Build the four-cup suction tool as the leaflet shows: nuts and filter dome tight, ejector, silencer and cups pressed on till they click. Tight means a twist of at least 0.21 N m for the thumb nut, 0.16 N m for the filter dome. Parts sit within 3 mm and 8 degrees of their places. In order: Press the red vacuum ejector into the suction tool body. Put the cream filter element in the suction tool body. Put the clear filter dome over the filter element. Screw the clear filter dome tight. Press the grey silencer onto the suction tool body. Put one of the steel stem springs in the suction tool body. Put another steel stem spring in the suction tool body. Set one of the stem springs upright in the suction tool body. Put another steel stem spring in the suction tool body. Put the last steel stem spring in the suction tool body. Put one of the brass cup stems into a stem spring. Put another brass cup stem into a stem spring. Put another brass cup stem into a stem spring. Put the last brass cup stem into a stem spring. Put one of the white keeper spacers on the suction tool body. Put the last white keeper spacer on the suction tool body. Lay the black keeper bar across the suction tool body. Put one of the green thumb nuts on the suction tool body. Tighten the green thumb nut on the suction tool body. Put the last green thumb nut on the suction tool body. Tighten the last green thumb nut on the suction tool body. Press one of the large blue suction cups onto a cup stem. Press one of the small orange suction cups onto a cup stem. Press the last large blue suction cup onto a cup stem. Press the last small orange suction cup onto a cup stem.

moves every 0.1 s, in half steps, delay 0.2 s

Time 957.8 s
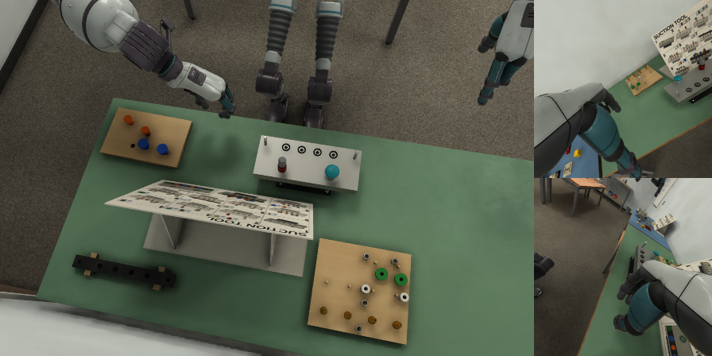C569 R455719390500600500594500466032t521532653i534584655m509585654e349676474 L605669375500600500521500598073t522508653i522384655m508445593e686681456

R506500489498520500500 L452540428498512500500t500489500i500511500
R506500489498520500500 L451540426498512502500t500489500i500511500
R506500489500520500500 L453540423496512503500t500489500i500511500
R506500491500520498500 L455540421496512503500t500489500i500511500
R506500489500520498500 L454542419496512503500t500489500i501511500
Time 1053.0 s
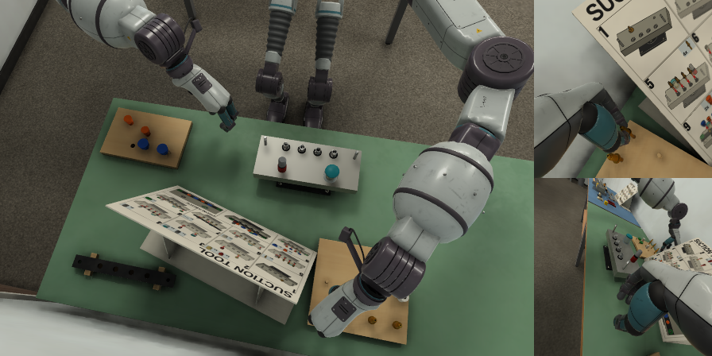C569 R459719384500600500574500432032t521532653i534584655m509585654e350674471 L524724260500600500569500572000t521457653i525430655m509444579e607661371

L498478500e500498500
L498476502t503491498
L500478502
L500484502
hold
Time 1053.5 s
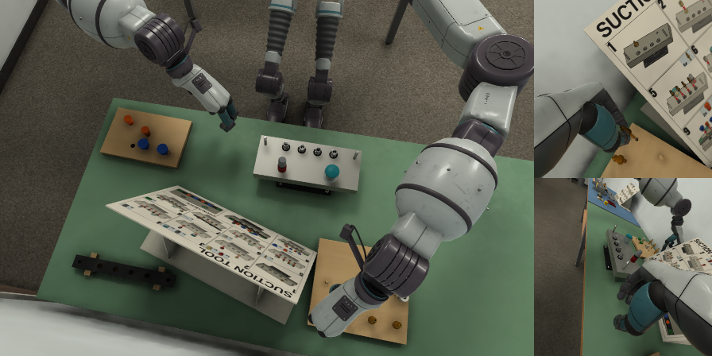C569 R459719384500600500574500432032t521532653i534584655m509585654e350674471 L524719261500600500569500572000t521457653i525430655m509444579e607660371

hold
hold
L502484502
L505468503
L510442508
L515432517
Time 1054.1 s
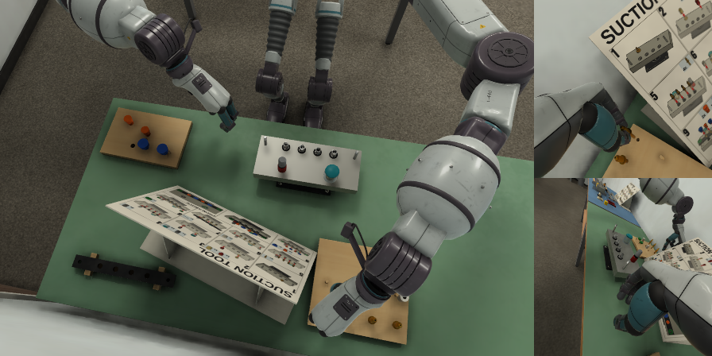C569 R459719384500600500574500432032t521532653i534584655m509585654e350674471 L524716261500600500569500572000t522457653i525430655m509444579e608658372

L526436540
L534454563500504500500
L541472578
L542482582502506500500e583492543
L542488584502506500500e582498546
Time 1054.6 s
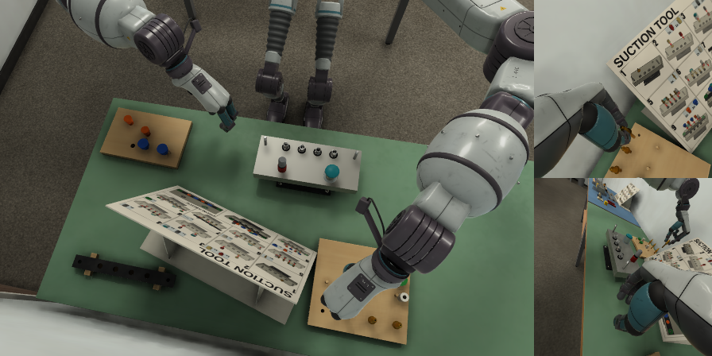C569 R459719384500600500574500432032t521532653i534584655m509585654e350674471 L531703272500600499570501571000t522457653i525430655m509444579e621650378

L540492584502506502500e578500546
L538490584502506502500e574500549
L537488587504506499500
L535488587504506499500
L531486588502506500500
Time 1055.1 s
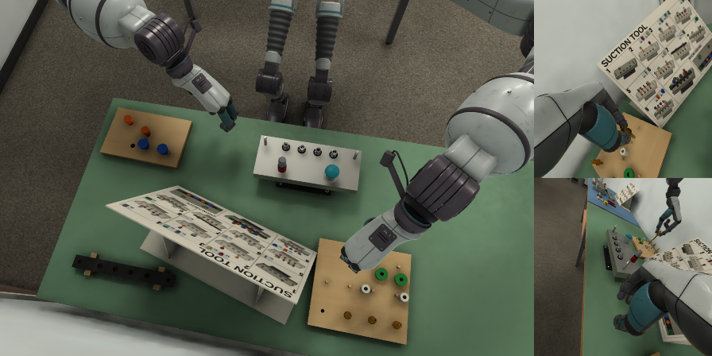C569 R459719384500600500574500432032t521532653i534584655m509585654e350674471 L541700293500600499574501568000t522457653i525430655m509444579e641650391

L525490591502506500500
L516492595502506500500e554508549
L504496595502506502500e545512542
L491498593502508502500e535508536
L483502593504508499500e528504529
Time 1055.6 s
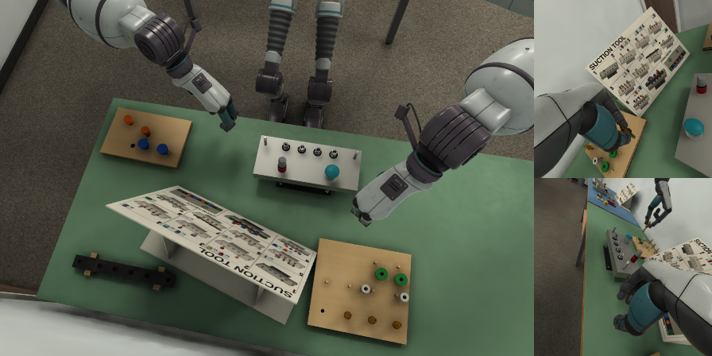C569 R459719384500600500574500432032t521532653i534584655m509585654e350674471 L546697316500600499577501564000t522457653i525430655m509444579e655650403

L477500592502508500500
L475502592502506500500
L476504590502506500500
L476502588502506500500
L479502583502506500500e513506516
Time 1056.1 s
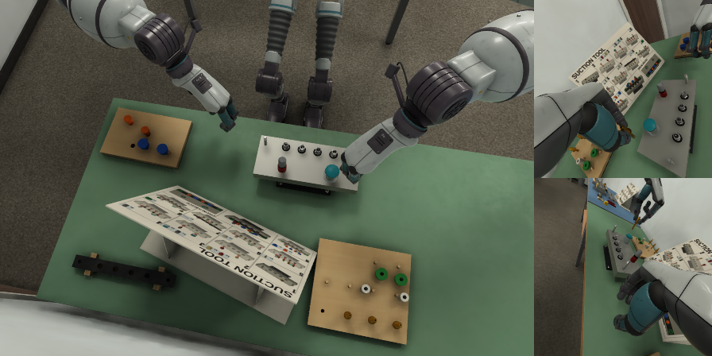C569 R459719384500600500574500432032t521532653i534584655m509585654e350674471 L541698339500600499580500560000t522457653i525430655m509444579e661650410

L482506566502506502500
L483514550
L484522534
L484526523
L488524512
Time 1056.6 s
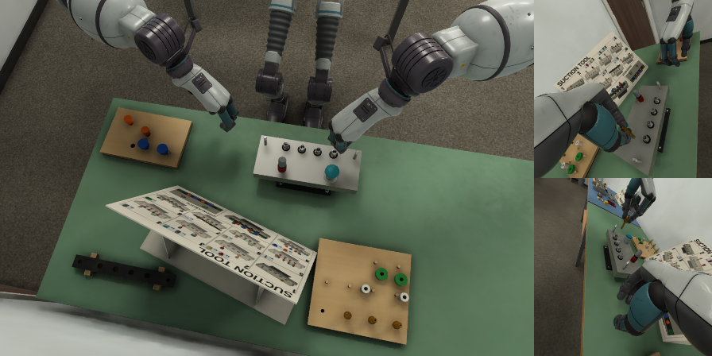C569 R459719384500600500574500432032t521532653i534584655m509585654e350674471 L536700355500600500582500557000t522457653i525430655m509444579e664651413

L493518507
L498514502
L500512500
hold
hold
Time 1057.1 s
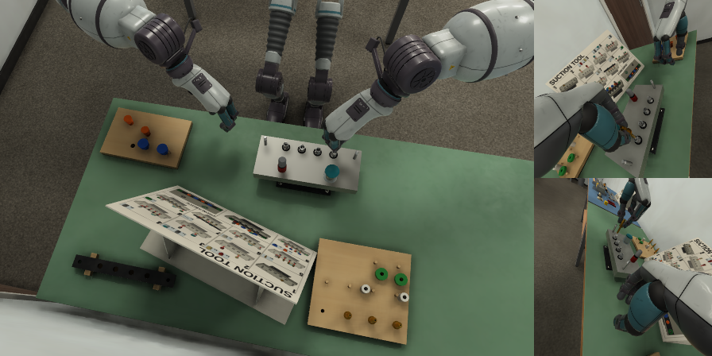C569 R459719384500600500574500432032t521532653i534584655m509585654e350674471 L534705357500600500582500557000t522457653i525430655m509444579e663652412

hold
L500502500
L500504500
L502506500500500502500
L502506500
L502508500498500502500
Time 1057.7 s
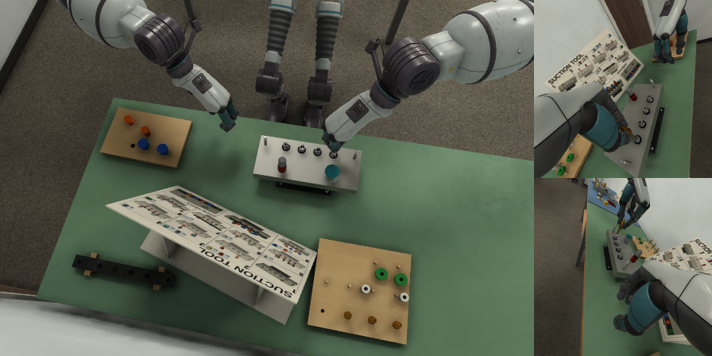C569 R459719384500600500574500432032t521532653i534584655m509585654e350674471 L534706357499600500582500557000t522457653i525430655m509444579e663652413

L500508500
L500508500
L500506500
L500508500
L500508500
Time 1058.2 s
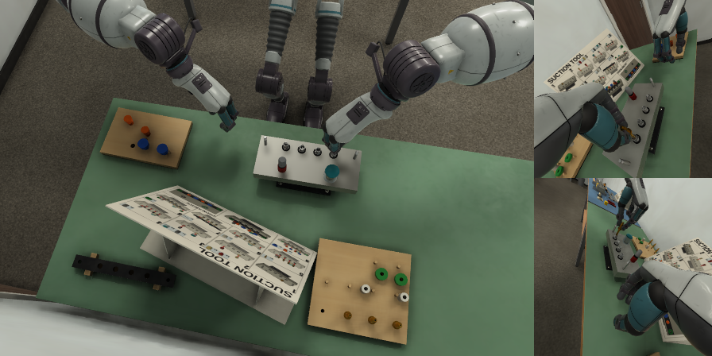C569 R459719384500600500574500432032t521532653i534584655m509585654e350674471 L535708357498600500582502557000t522457653i525430655m509444579e664653413

L500508500
L502506500
L502506500
L500508500
L498508500
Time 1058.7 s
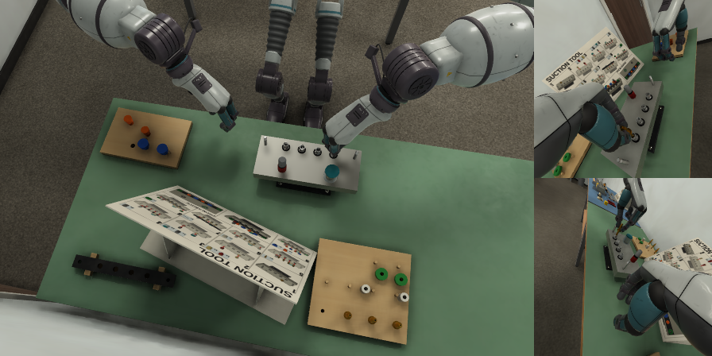C569 R459719384500600500574500432032t521532653i534584655m509585654e350674471 L535710356498600499582502557000t522457653i525430655m509444579e664654413

L498508500
hold
hold
hold
hold
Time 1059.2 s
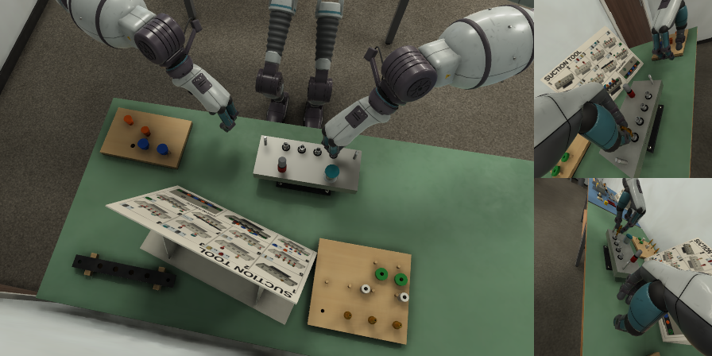C569 R459719384500600500574500432032t521532653i534584655m509585654e350674471 L535711356498600499582502557000t522457653i525430655m509444579e664654413

L500502500
L500504500
L500504500
L500504500
L500504500
L500504500
L500504500
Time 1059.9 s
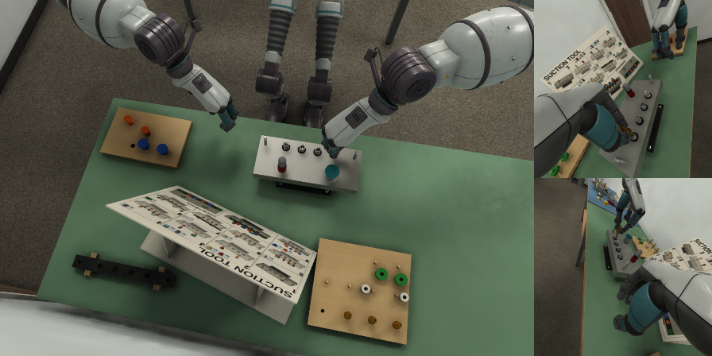C569 R459719384500600500574500432032t521532653i534584655m509585654e350674471 L535712356498600499582502557000t522457653i525430655m509444579e664654413

L500506500
L500508500
L500508500
L500508500
L500506500
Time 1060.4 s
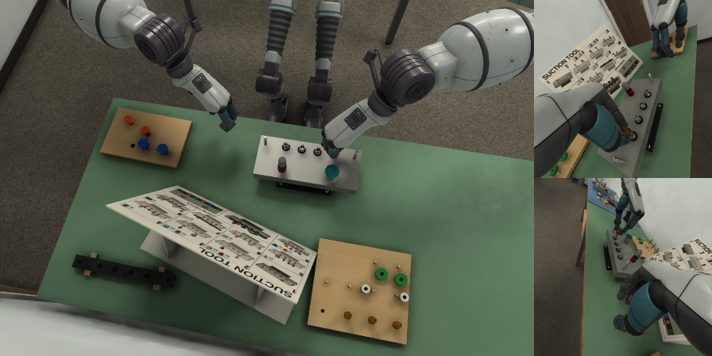C569 R459719384500600500574500432032t521532653i534584655m509585654e350674471 L535714356498600499582502557000t522457653i525430655m509444579e664655413

L500506500e502510500
hold
hold
hold
hold
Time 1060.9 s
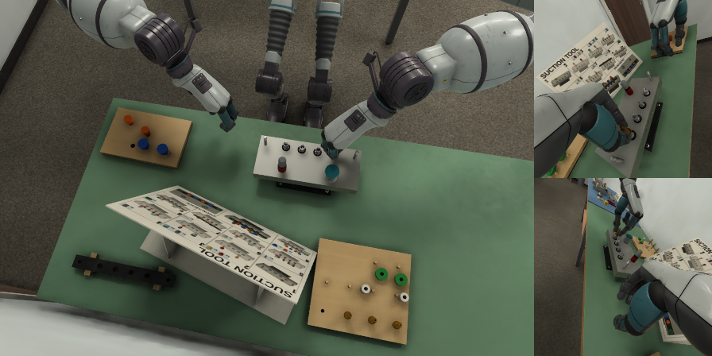C569 R459719384500600500574500432032t521532653i534584655m509585654e350675471 L535715356498600499582502557000t522457653i525430655m509444579e664656412

Lt502493498i501508497
Lt501498499i500503499
Lt500501500i500499500
hold
Li500499500
Lt500501500i500499500
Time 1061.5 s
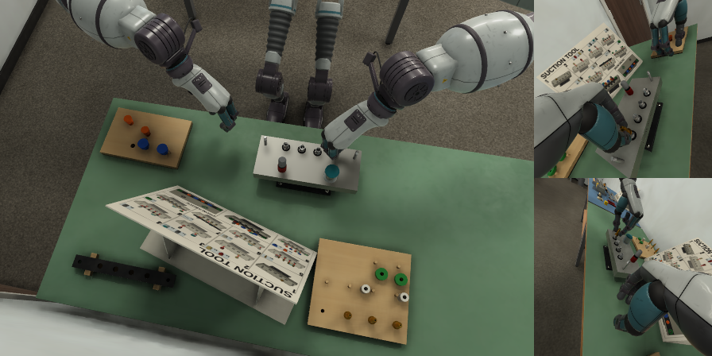C569 R459719384500600500574500432032t521532653i534584655m509585654e350675471 L535715356498600499582502557002t522458653i525428656m509444579e664656412

Lt500503500i500497500
Lt500507500i499492499m500501503
Lt500507500i499492499m500500505
Lt500504500m500503507
Lt500501500m500501508
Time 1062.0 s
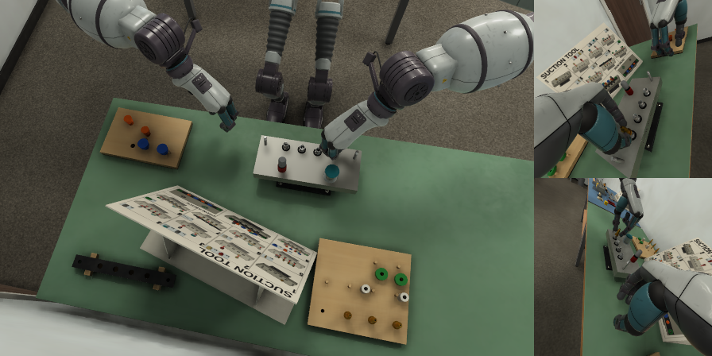C569 R459719384500600500574500432032t521532653i534584655m509585654e350675471 L535715356498600499582502557010t522464653i524422655m509445581e664656413

Lt500499500m500499505
Li499500500m500499505
hold
Lm500500503
Lm500500503
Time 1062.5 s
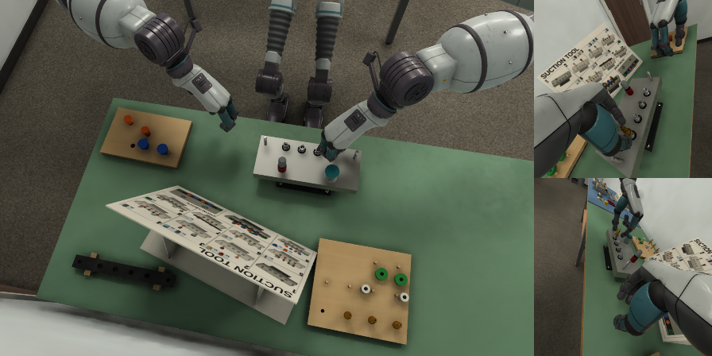C569 R459719384500600500574500432032t521532653i534584655m509585654e350675471 L535715356498600499582502557012t522465653i523419655m509446590e664656413

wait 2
L498486500
L498472500
L498462502
L500462502t500502500i500498500
L503462495t500503500
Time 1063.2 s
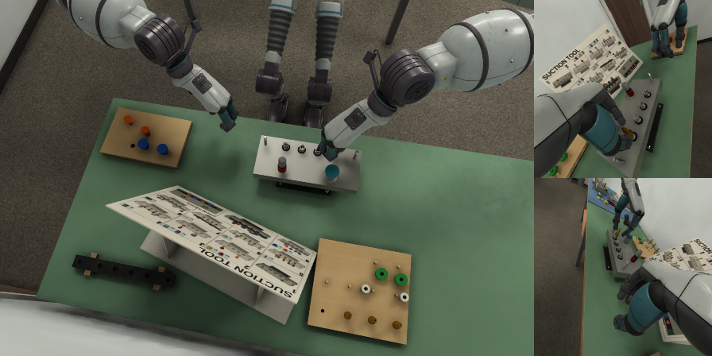C569 R459719384500600500574500432032t521532653i534584655m509585654e350675471 L534711356498600499582502557012t522464653i523419655m509446593e664654413

L506462489502500502500
L512470477509494504500
L520476466516490509500
L529480450523486514500e505512503
L539482438527484515500e504518499
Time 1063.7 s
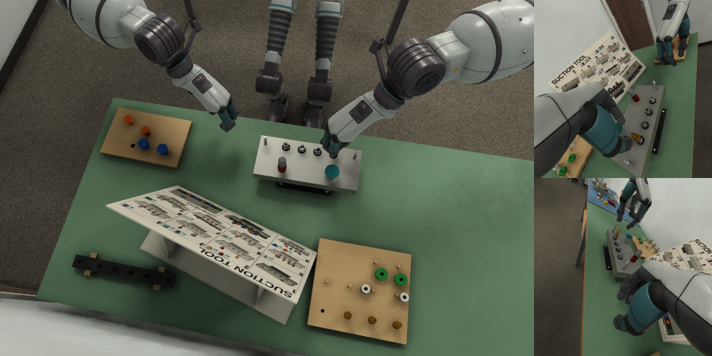C569 R459719384500600500574500432032t521532653i534584655m509585654e350675471 L536703354496600503581501559015t521467653i523417655m509446593e664652414

L542484429529482515500
L539484427529482515500
L533490429528482517500
L529492429528482517500
L522498435527482515500
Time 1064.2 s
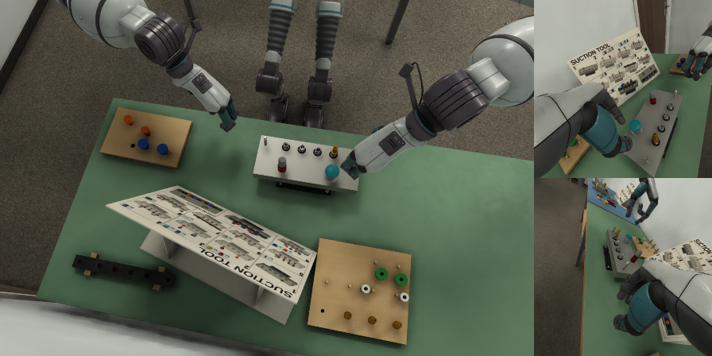C569 R459719384500600500574500432032t521532653i534584655m509585654e350674471 L544698339481595525572496569015t521467653i523417655m509446593e664655412

L515502438529482515500
L507506440529482515500
L505508438527480515500e476518468
L500512437527480515500
L498518437527482515500
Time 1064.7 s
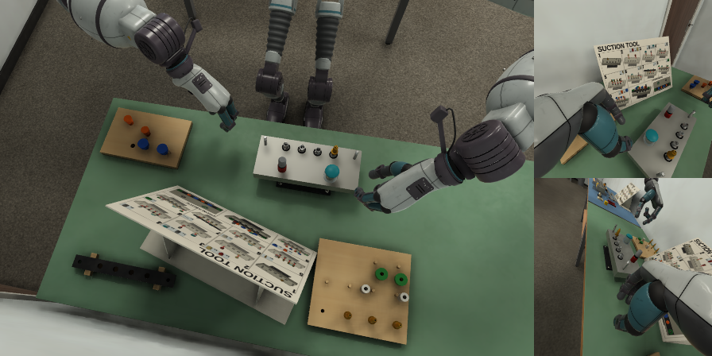C569 R459719384500600500574500432032t521532653i534584655m509585654e350674471 L548697323463582543562487577015t521467653i523417655m509446593e658657405

L496514438528482517500
L499514439527482515500
L499514439527480515500
L497514440527482515500
L495516442528482517500
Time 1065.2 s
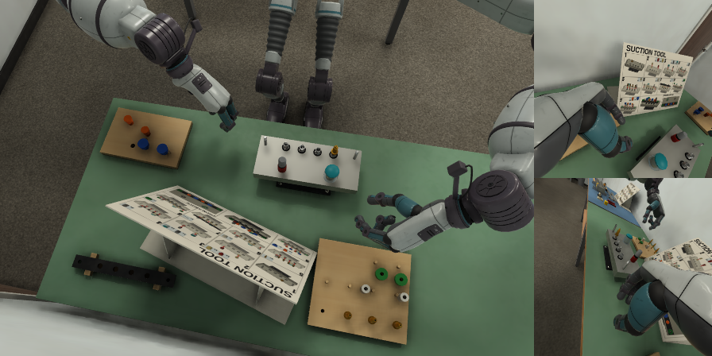C569 R459719384500600500574500432032t521532653i534584655m509585654e350674471 L547700308446564554552475582015t521467653i523417655m509446593e650661396

L492514445528482517500
L486514450525482514500
L481512455523484512500
L473512456518488509500
L469514455514490508500
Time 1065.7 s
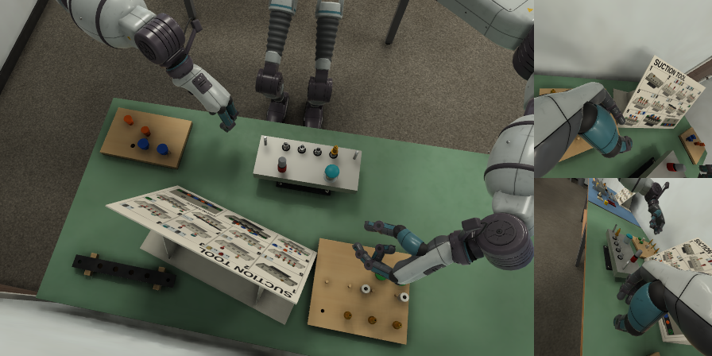C569 R459719384500600500574500432032t521532653i534584655m509585654e350674471 L544702294430542558544462581015t521467653i523417655m509446593e640666388

L463514454511492506500
L461516456509492506500
L458514459509492506500
L454514460509492506500
L452516462511492506500
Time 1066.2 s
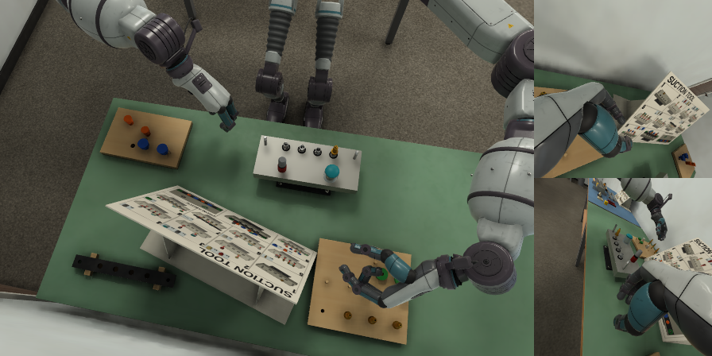C569 R459719384500600500574500432032t521532653i534584655m509585654e350674471 L535705283423531556541455580015t521467653i523417655m509446593e628671379

L452516462511492506500
L460512469509494504500
L469508475507496503500e460524483
L483504487e480520492
Le496512499
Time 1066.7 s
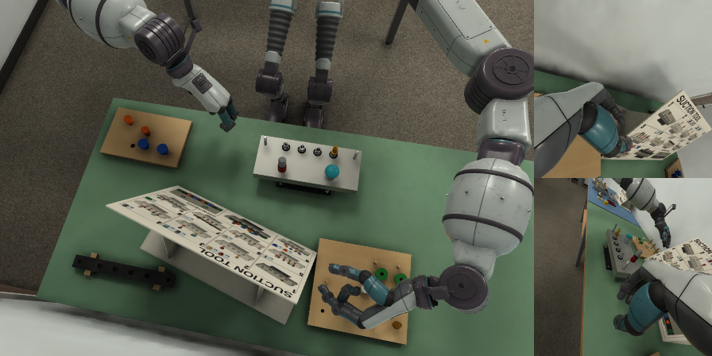C569 R459719384500600500574500432032t521532653i534584655m509585654e350674471 L524708274419522555539450577015t521467653i523417655m509446593e614675373

hold
hold
hold
L489500504
L479500510
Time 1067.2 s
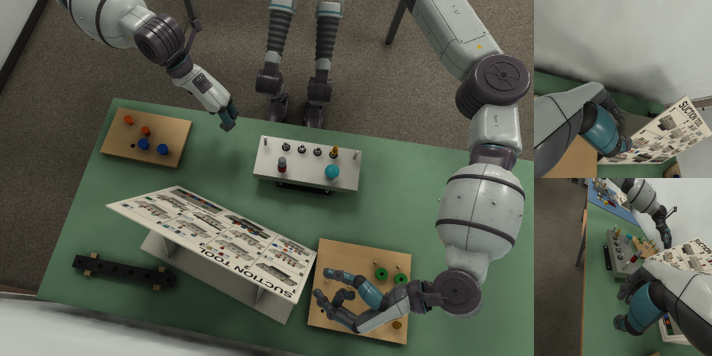C569 R459719384500600500574500432032t521532653i534584655m509585654e350675471 L523708273419521554538449577015t521467653i523417655m509446593e614677373

L472498515
L475498517
L472498515
L472500515
L472498513
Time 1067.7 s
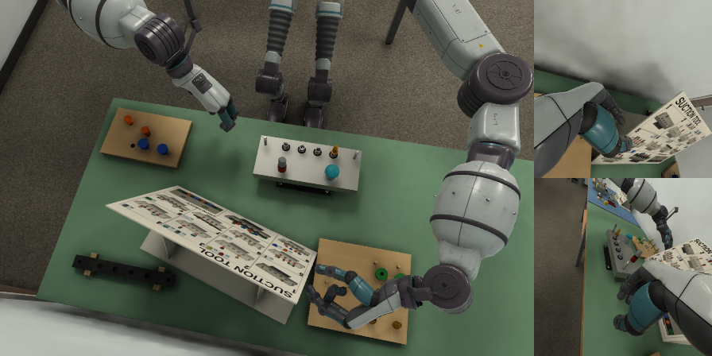C569 R459719384500600500574500432032t521532653i534584655m509585654e350675471 L518708276419521554538449577015t521467653i523417655m509446593e615676373

L476498513
L485498507
L494500503
hold
hold
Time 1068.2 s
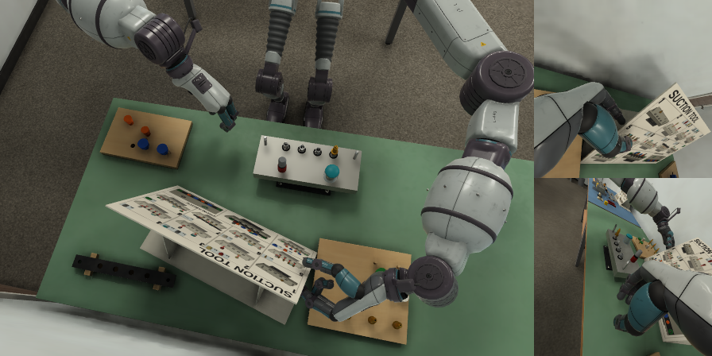C569 R459719384500600500574500432032t521532653i534584655m509585654e350675471 L512708279419521554538449577015t521467653i523417655m509446593e616676373

Lt500495500i500503500
Lt500494500i500504500
Lt500494500i500504500
Lt500495500i501504500
Lt500495500i501504500
Lt500495500i501504500
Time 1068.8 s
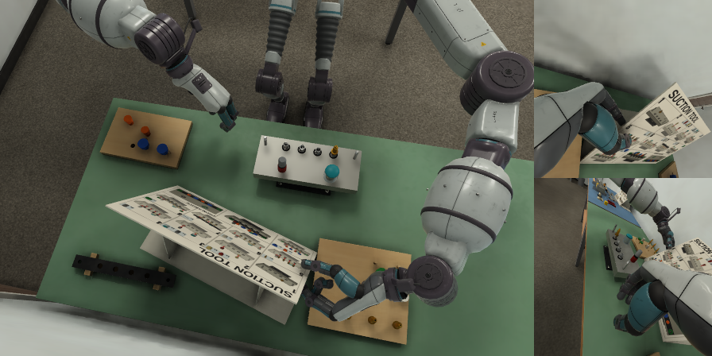C569 R459719384500600500574500432032t521532653i534584655m509585654e350675471 L512708279419521554538449577007t522461653i523422655m509446593e616676373

Lt500495500i500504500
Lt500495500i500504500
Lt499495500i500504500
Lt499495500i500504500
Lt500495499i501504500
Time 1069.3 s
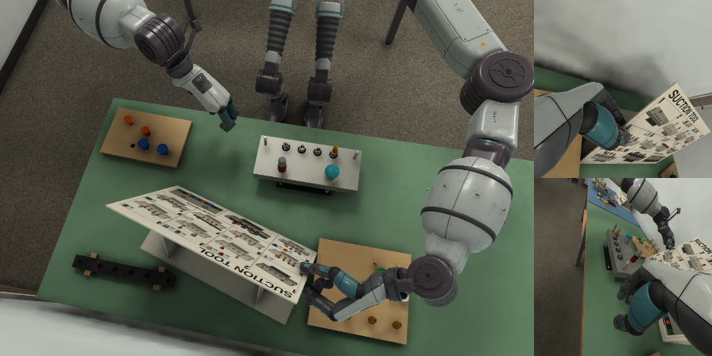C569 R459719384500600500574500432032t521532653i534584655m509585654e350675471 L512708279419521554538449577000t522454654i524428655m509446593e616676373

Lt500500499i501505500
Li501505500
Lt500496499i500503499m500500499
Lt501488497i501508497m500500497
Lt502481494i502513494m500501496
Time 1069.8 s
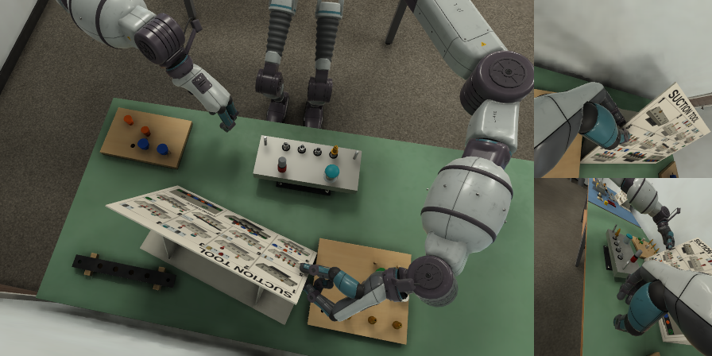C569 R459719384500600500574500432032t521532653i534584655m509585654e350675471 L512708279419521554538449577000t521453653i525432655m509446593e616676373

Lt502481493i503515493m500501496
L500500500500498502500i503516494m500500496
L501500506t502483494i503516494m500500496
L503500516500496500500m500500496
L504500524500494500500m500500496
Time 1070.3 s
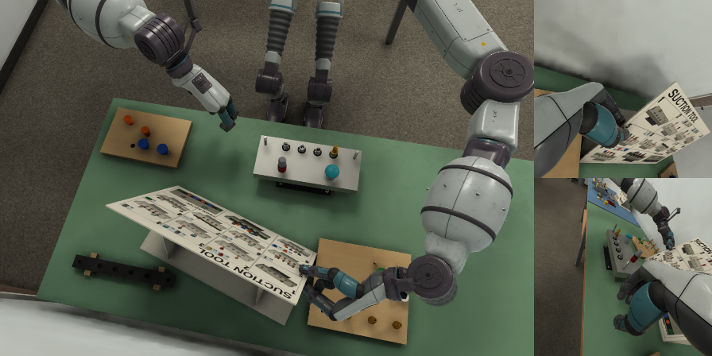C569 R459719384500600500574500432032t521532653i534584655m509585654e350675471 L512708279418521554538449577000t522449653i525432655m509446587e617676374

L505500528500492500500
L505500528500492500500m500500496
L505500528500494500500
L505500528500494500500
L505500528500494500500m500499498
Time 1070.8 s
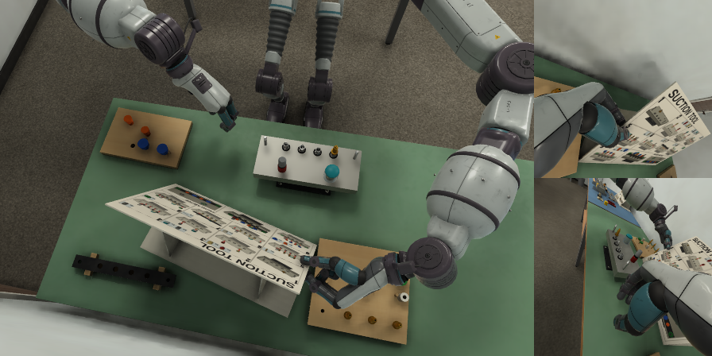C569 R459719384500600500574500432032t521532653i534584655m509585654e350675471 L513708285415521548533449580000t522449653i525432655m509446581e627674379

L503500528500494500500
L503502528500494500500
L503502528500494500500i502517493m500499499
L505500526500494500500
L504500522500494500500
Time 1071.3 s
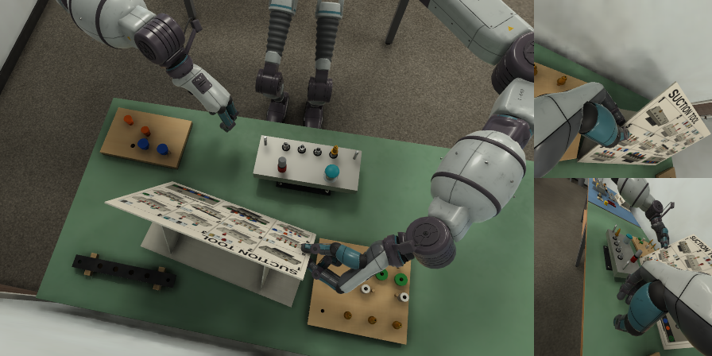C569 R459719384500600500574500432032t521532653i534584655m509585654e350675471 L514708292412521543528449581000t522449653i525432655m509445579e635672384

L503502516
L500502510
L501500504500500500500
hold
hold
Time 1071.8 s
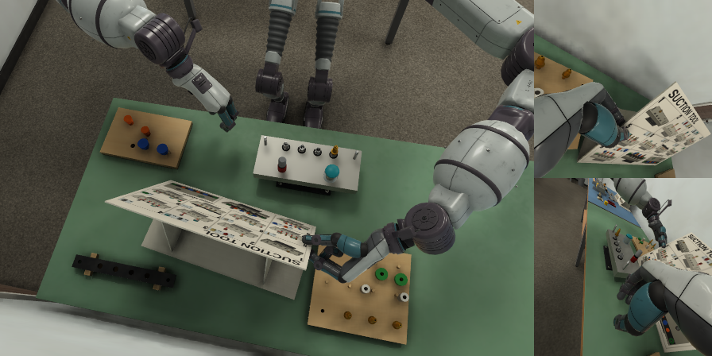C569 R459719384500600500574500432032t521532653i534584655m509585654e350675471 L515708295411521541526449582000t522449653i525432655m509444579e639671386

L501502508500498500500
L501502516500496500500
L502502524500492500500
L503504528500492500500
L504504530500492500500
L504504530500492500500
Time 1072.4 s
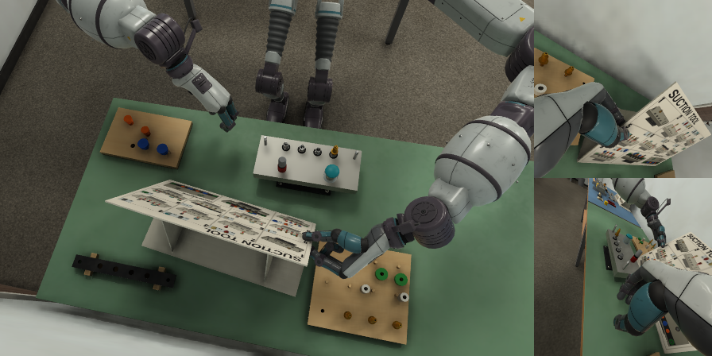C569 R459719384500600500574500432032t521532653i534584655m509585654e350675471 L515708298410521537522449583000t522449653i525432655m509444579e643669389

L504504530500492500500
L504504530500492500500
L502504530500494500500
L501502528500494500500
L501502524500494500500
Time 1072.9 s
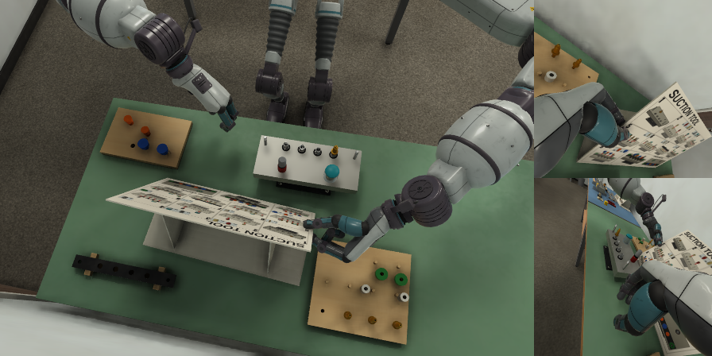C569 R459719384500600500574500432032t521532653i534584655m509585654e350675471 L516708305407521531517449585000t522449653i525432654m509444579e649666395

L499502518500494500500
L498502511
L499502504
hold
hold
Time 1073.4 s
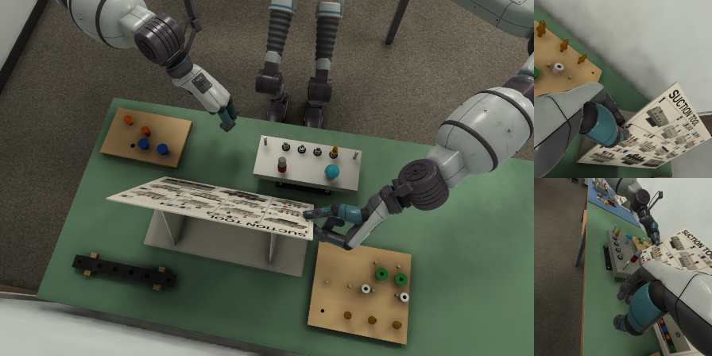C569 R459719384500600500574500432032t521532653i534584655m509585654e350675471 L516708309406521526513450585000t522449653i525432654m509444579e651663397

Lt500492497i501509497
Lt500499500i500501500
Lt500501500i500499500
hold
Lt500501500i500499500
Li500499500
Lt500505500i499495500m500500501
Lt500511499i499491499m500500502
Lt500514500i499488500m500501509
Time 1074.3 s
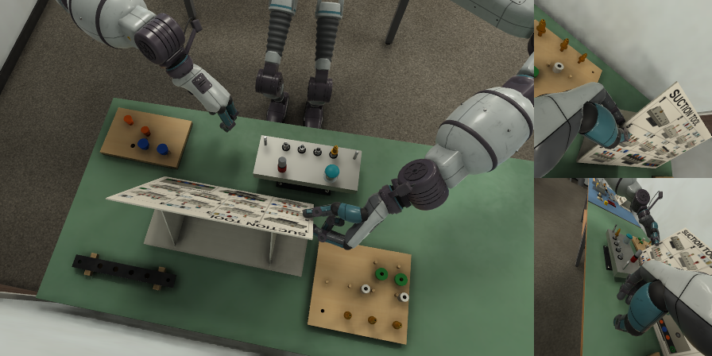C569 R459719384500600500574500432032t521532653i534584655m509585654e350675471 L516708310406521527513449585000t522452653i524430655m509444579e651663397

Li499491500m500501506
L500500500m500501509
Lm500500507
hold
hold
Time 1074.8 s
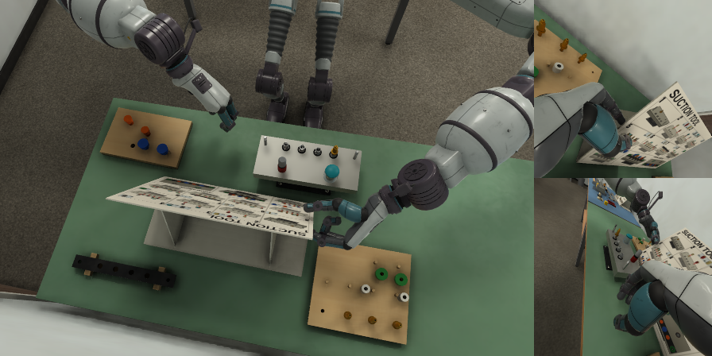C569 R459719384500600500574500432032t521532653i534584655m509585654e350675471 L516708310406521527513450585014t522466653i523417655m509446588e651663397

hold
L514500497
L526500495
L537500493
L539500493
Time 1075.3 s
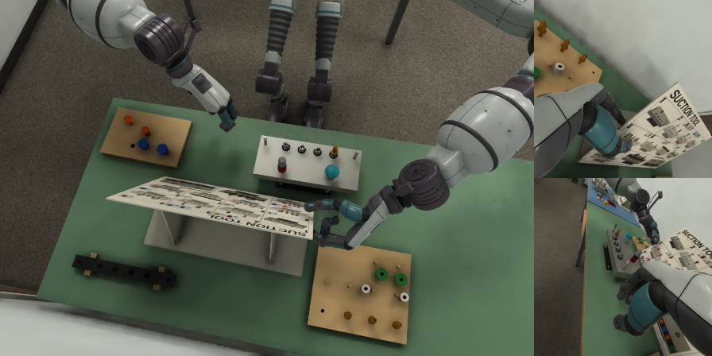C569 R459719384500600500574500432032t521532653i534584655m509585654e350675471 L518708309406521527513450585015t522467653i523417655m509446592e652664398

L541498488
L536496485500502498500
L527494481493506493500
L524494475487512486500
L521494472483516483500
